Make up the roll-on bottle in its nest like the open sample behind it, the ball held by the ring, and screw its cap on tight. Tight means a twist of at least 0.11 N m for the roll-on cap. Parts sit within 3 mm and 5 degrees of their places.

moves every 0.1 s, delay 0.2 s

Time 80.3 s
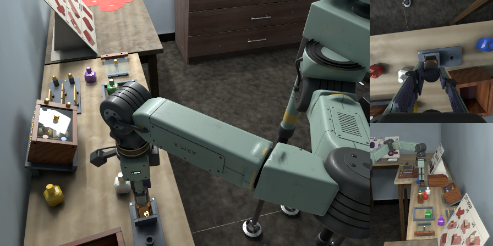C543 R476647350500600501511501401032e557590310

R499501500500515500500
R499501500500515500500
R500502500500515501500
R500502501500515501500
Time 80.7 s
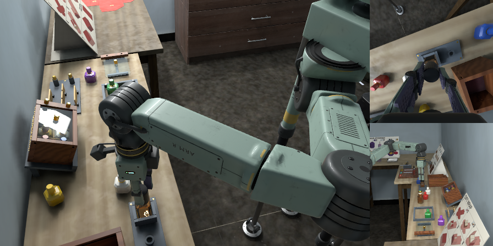C543 R476647350501600501486501401032e557591310

R499501501500515500500
R499501501500515500500
R499502500500514500500
R499502500500514500500
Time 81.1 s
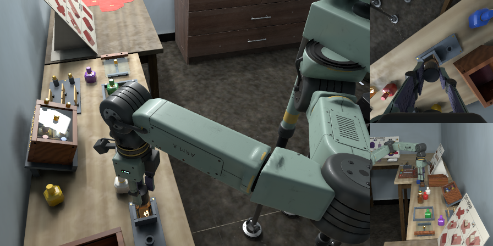C543 R476648350501600500467501406032e557592310

R499501500500515500500
R499501501500515501500
R500501501500515501500
R500502501500515500500
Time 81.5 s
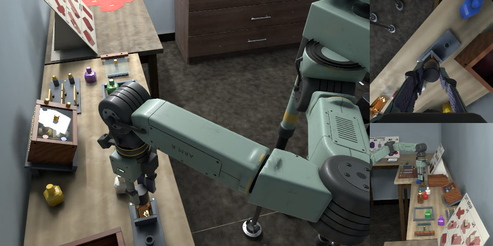C543 R476648350501600500447501415032e556594310

R499502500500515500500
R499501500501514500500
R499501500501515500500
R500502501500515500500
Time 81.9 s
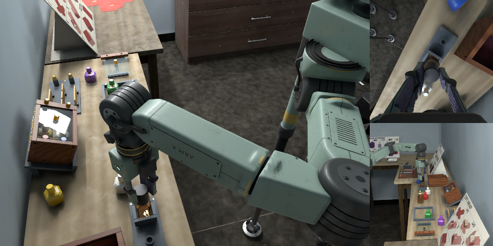C543 R476648350501600500430500429032e556595310

R500502501500515500500
R500501501500515500500
R499501501500515500500
R499502501500514500500
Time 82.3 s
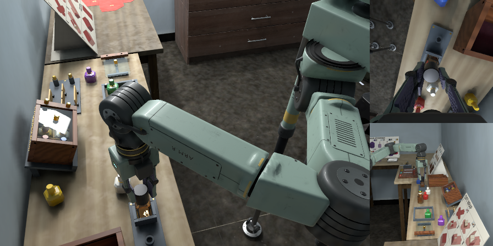C543 R476648350501600500416501446032e556596309

R500502501500515500500
R500501500501515500500
R500501500501514500500
R500502501500514500500
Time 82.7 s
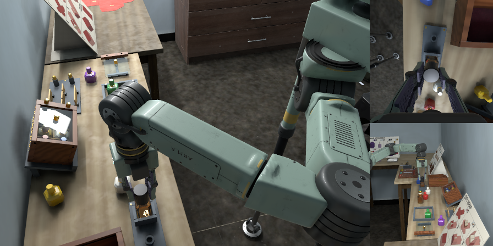C543 R476648350501600499406501466032e555597309

R500501501500515500500
R499501501500515500500
R499502501501515500500
R500502501501515500500
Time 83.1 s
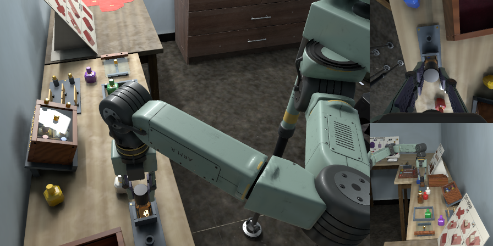C543 R476648350501600499400501491032e555598309

R500501501500515501500
R500501501500514500500
R500502500501515500500
R500502500501515500500
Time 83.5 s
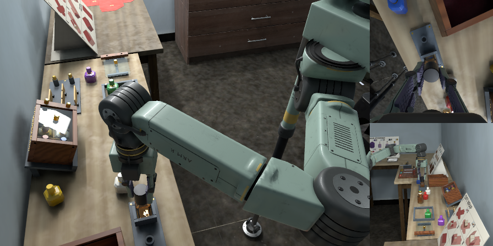C543 R476648350501600499401501513032e555599309

R500501501500514500500
R500501501500514500500
R500502501500515500500
R500502500501515501500
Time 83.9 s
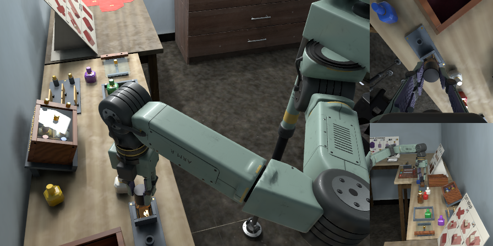C543 R476648350501600499405501532032e555600309

R500501500501515501500
R499501501500514500500
R499501501500514500500
R500502501500515500500
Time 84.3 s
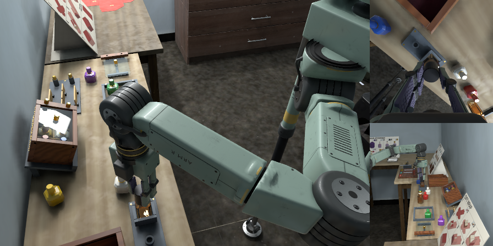C543 R476648350500600499416501555032e555601309

R500501500501515501500
R500501500501514501500
R500502501501514500500
R499502501500515500500
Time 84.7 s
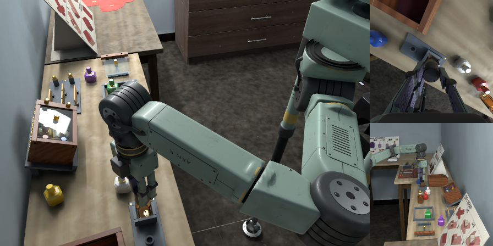C543 R476648350501600499429501570032e555602309

R500501501500515500500
R500501501501515500500
R500502501501515501500
R500502501501514501500
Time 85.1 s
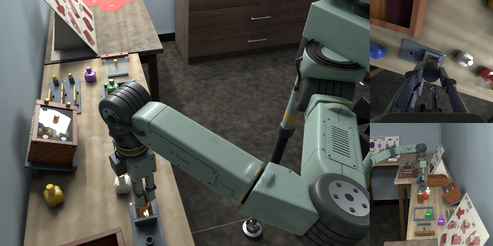C543 R476648350501600499448501586032e554603309

R500501501501514500500
R500501501501515500500
R500501501500515500500
R500502501500514500500
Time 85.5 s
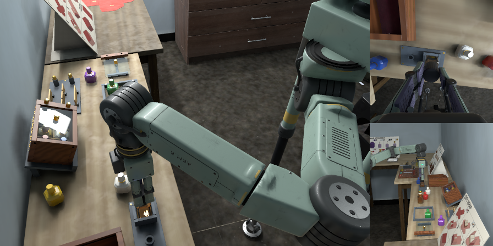C543 R476648350500600499465501594032e554604309

R500502501501515500500
R500501500501515500500
R500501500501515500500
R500502501501514500500
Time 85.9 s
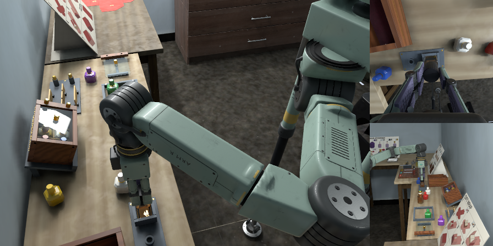C543 R476648350500600499490501600032e554604309

R500501501500515500500
R500501501500515500500
R500502501501515500500
R500502500501511500500
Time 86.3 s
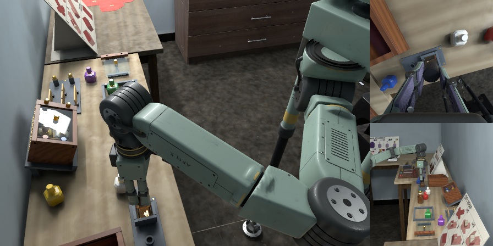C543 R476648350500600499510501600032e554605309

hold
hold
hold
hold
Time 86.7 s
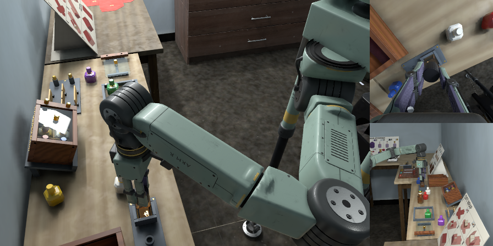C543 R476648350500600499525501597032e554606309

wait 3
R500500500e501496500
R500500500500500500514e502492500
Re502494500
hold
R500500500
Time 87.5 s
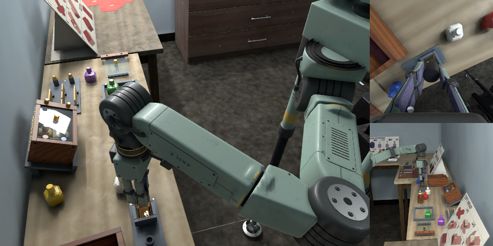C543 R476648350500600499526501597034e554603309

hold
hold
R500500500501496500500
R500500500501478500500
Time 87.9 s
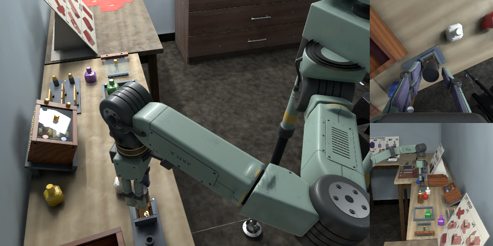C543 R476648350500600499525501597046e554603309

R500500499500458500500
R500500499499449500500
R500500500500448500500
R500500500500447500500
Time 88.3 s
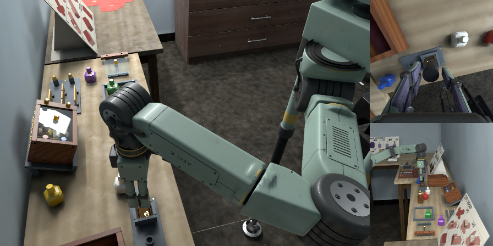C543 R476648350500600499492501600046e555602309

R500500500500447500500
R500500500500448500500
R500500500500448501500
R500500500500447501500
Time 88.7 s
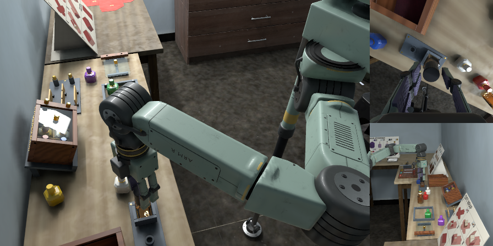C543 R476648350501600499423501564046e556598309

R500500500500448500500
R499500500500447500500
R499500500500447500500
R500500500501446500500
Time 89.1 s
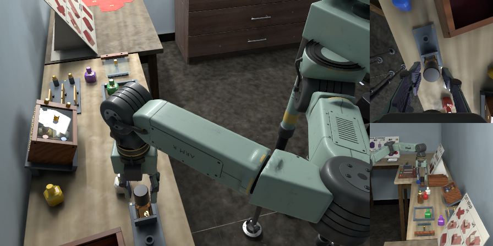C543 R476648350501600499401501489046e557593310

R501500500500447500500
R500499500500448500500e502490502
R500499500500447500500
R500500500500448500500
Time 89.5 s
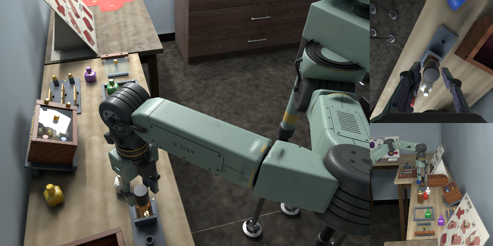C543 R476648350501600500439501421046e557587311

R501500500500452500500
R500500500500469500500
R500500500500489500500
hold
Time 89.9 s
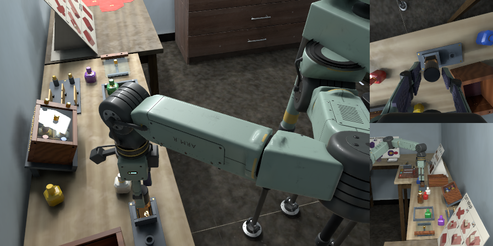C543 R476648350501600501512501401046e558582313

R500500500500500500479
hold
hold
hold
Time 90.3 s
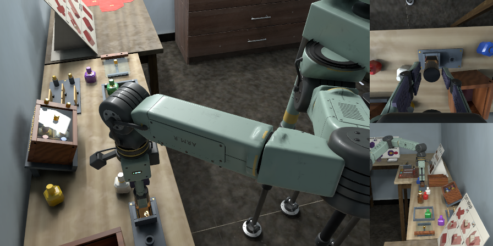C543 R476648350501600501522501402046e558581313

hold
hold
hold
hold
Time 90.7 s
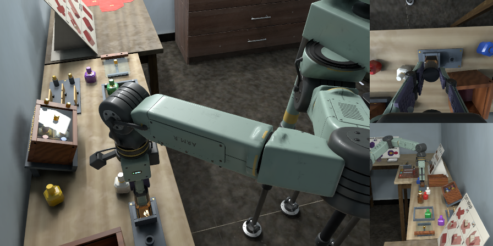C543 R476648350501600501522501402032e558581313

R500501500500502500504
R500501500500505500500
R500502500500508500500
R500502500500510500500
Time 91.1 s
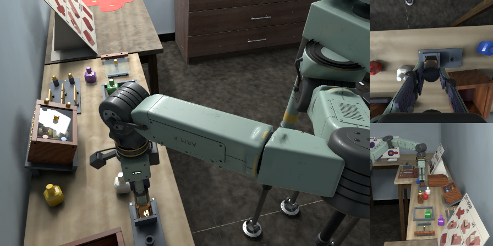C543 R476648350500600501519501402032e558581313

R500502500500511500500
R500502500500512500500
R500501500500513500500
R500501500500512500500
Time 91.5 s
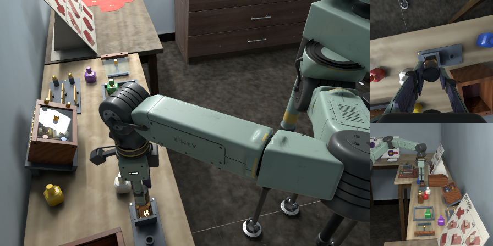C543 R476648350501600501502501400032e558583312

R500502500500512500500
R500502500500512500500
R500501500500513500500
R500501500500512500500
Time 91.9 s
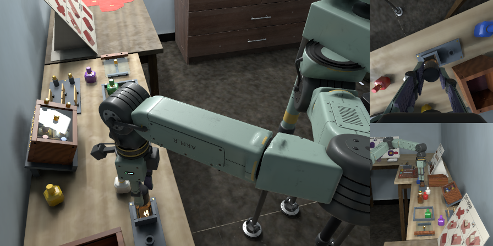C543 R476648350501600501486501401032e558584312

R500502500500512501500
R500502500500513501500
R500501500500512500500
R500501500500512500500
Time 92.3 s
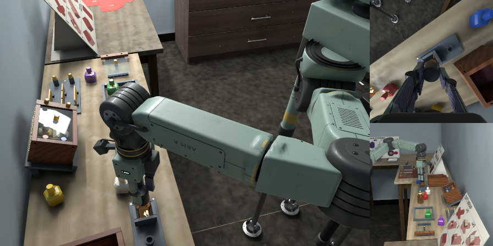C543 R476648350500600501468501405032e558586311

R500502501500513500500
R500502501500512500500
R499501500500512500500
R499501500500512500500
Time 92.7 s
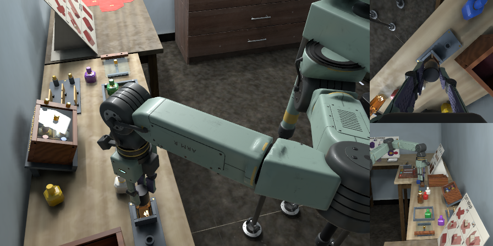C543 R476648350501600500449501414032e557587311

R500502500500512500500
R500502500500512500500
R500501500500512500500
R500501501500512500500
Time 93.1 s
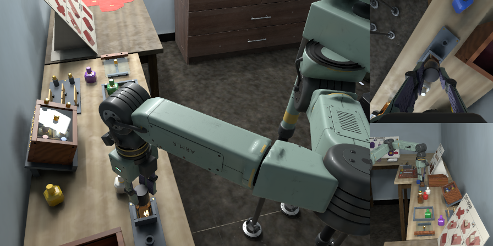C543 R476648350501600500436501423032e557588311

R500502501500512501500
R500502501500512501500
R499502500500513500500
R499501500500513500500
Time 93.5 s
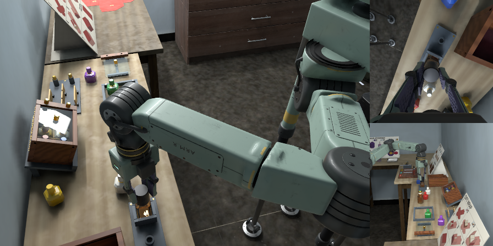C543 R476648350501600500423500436032e557589310

R500501500500512500500
R500501500500512500500
R500501500500512500500
R500502501500512500500
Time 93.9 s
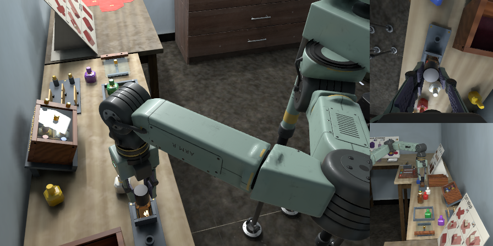C543 R476648350501600500412501452032e557591310

R500502501500512500500
R500501500500512500500
R499501500501512500500
R499502500500512500500
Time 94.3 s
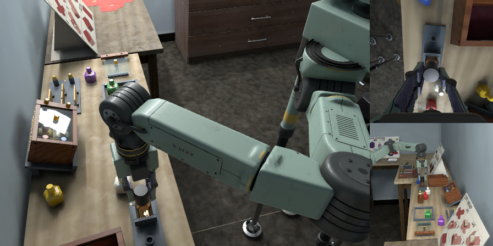C543 R476648350501600499405501469032e556592310

R500502501500513501500
R500501501500512501500
R500501501500512500500
R499502501500512500500
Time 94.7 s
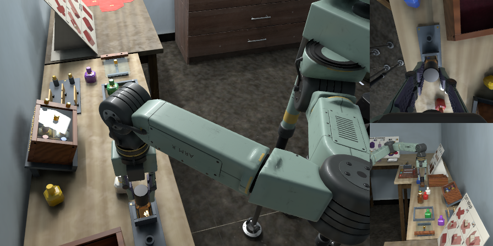C543 R476648350501600500401501487032e556593310

R499502501501512500500
R499501500501513500500
R500501501500513501500
R500501501500512501500
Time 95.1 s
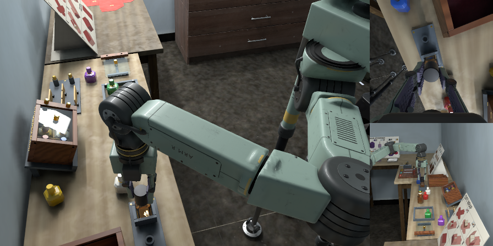C543 R476648350501600499400501505032e556594310

R499502501500512501500
R499501501501512500500
R499501501501512500500
R500502501500512500500
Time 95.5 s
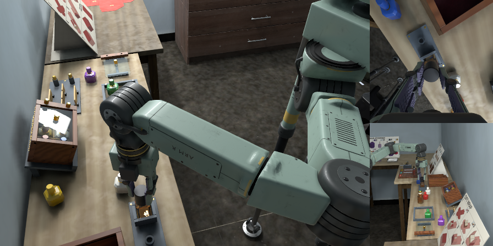C543 R476648350501600499403501524032e556595309

R500501501500513501500
R500501501501513501500
R499502501501512500500
R499502501500512500500
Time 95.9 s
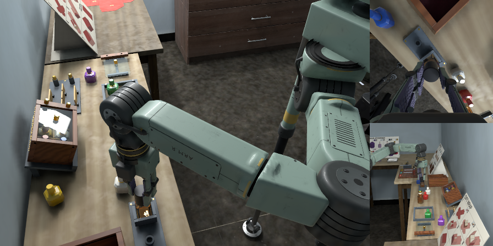C543 R476648350501600499409501541032e556596309

R499501501500511500500
R500501501501508501500
R500502501501505501500
R500502501500504500500
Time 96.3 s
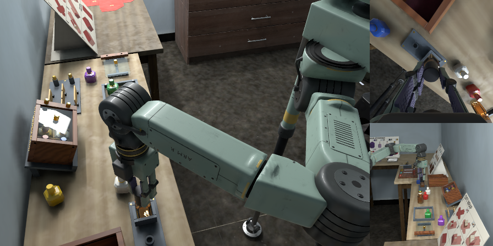C543 R476648350501600499417501555032e555597309

R500500500500499500500
hold
hold
hold
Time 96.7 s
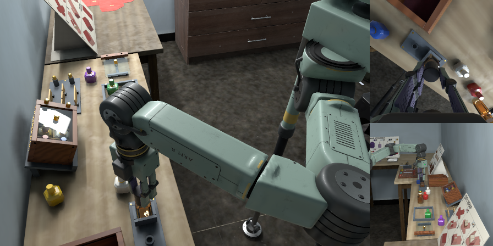C543 R476648350501600499418501557032e556597309

hold
hold
R500500500500502500500
hold
R499500500500502500500
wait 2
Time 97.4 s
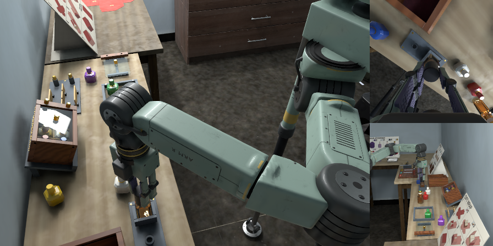C543 R476648350500600499418501558032e556597309

R500500500
hold
hold
R500500500500501500518
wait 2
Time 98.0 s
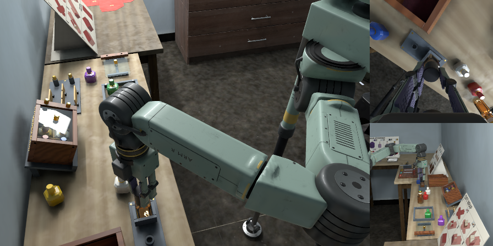C543 R476648350501600499419501558032e556597309

hold
hold
hold
hold
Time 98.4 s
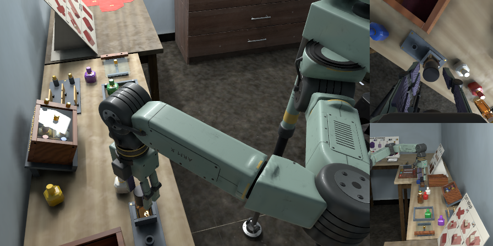C543 R476648350501600499419501559050e556597309

hold
R500497500500500500504
R500492500500500500512
R500486500
R500481500500500500518
R501476501
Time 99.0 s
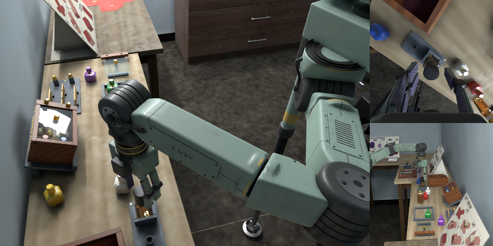C543 R476646350501600499419501559061e556596309

R501472501500500500524
R503470502
R505468505500500500523
R506469509
